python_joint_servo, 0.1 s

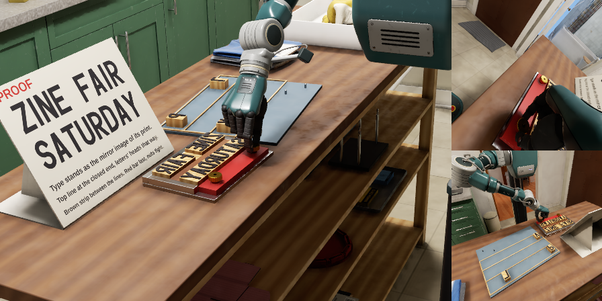R joints 88 41 -124 118 88 -25 -26, 360 -4 38, 0 0 -100, -9 100 0, 11, tips 15 28 124, 16 63 125, 7 45 63, -10 43 56, -22 42 51. Torso joints 779. Base. Camera -291 1236 664, 45 -79 -41, -88 -48 -5
arm.servo_j([1.541, 0.709, -2.168, 2.056, 1.536, -0.430, -0.448])
arm.gripper.move(0.011)
arm.move_thumb(0.015, 0.028, 0.124)
arm.move_index(0.016, 0.063, 0.125)
arm.move_middle(0.007, 0.045, 0.063)
arm.move_ring(-0.010, 0.043, 0.056)
arm.move_little(-0.022, 0.042, 0.051)
torso.move(0.779)
base.move(0.000, 0.000, 0.000)

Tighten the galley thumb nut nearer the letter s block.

arm.servo_j([1.543, 0.711, -2.166, 2.058, 1.545, -0.433, -0.459])
arm.move_thumb(0.014, 0.027, 0.124)
arm.move_index(0.016, 0.064, 0.125)
arm.move_little(-0.021, 0.042, 0.051)
